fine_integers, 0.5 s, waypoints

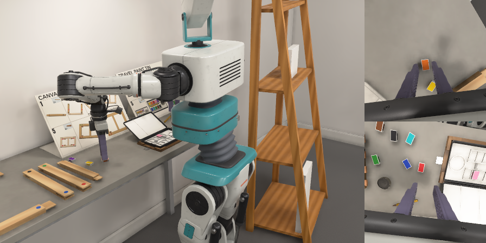R 398 -298 106, 0 0 -100, 11 99 0, 40. L 445 176 30, 0 0 -100, -79 62 0, 33. Base. Camera -686 1243 745, 52 -78 -35, -84 -55 -4
39829,-29785,10567,-1800,-31360,13,4017,44511,17559,3015,13692,-28247,62,3320,0,0,0

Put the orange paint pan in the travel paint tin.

39830,-29791,10563,-1800,-31359,12,4017,44455,17473,1493,13679,-28257,77,3320,-10,3,-1
